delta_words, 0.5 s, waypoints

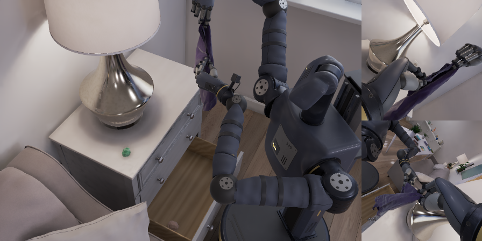R 86 814 1199, -19 98 -6, -11 -8 -99, 0, tips 19 51 120, 28 57 126, 5 40 119, -10 42 56, -22 42 51. L 103 923 1105, 3 -2 100, 100 7 -3, 0, tips 14 -39 125, 24 -48 125, 7 -50 126, -10 -43 56, -22 -42 51. Camera 2007, 1 75 66, 100 -1 0

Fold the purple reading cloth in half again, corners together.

R left 14 down 23 away 63 tipnear 2 cw 11 tipleft 2t501521488i492479491m499496497r500500500l500500500 L left 6 up 28 away 26 tipnear 5 cw 4 tipleft 1t506464481i495516492m498518489r500500500l500500500
